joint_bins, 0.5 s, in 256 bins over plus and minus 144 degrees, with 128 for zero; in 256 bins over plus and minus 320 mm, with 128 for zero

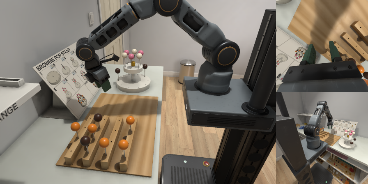R joints -15 45 80 -11 71 150, 550 92 165, -19 -24 -95, -77 64 -1, 42. Torso joints 593. Base. Camera 295 760 539, 13 -85 -50, -99 -14 -1

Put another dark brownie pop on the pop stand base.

116 133 119 128 132 126 114 128 128 128 128
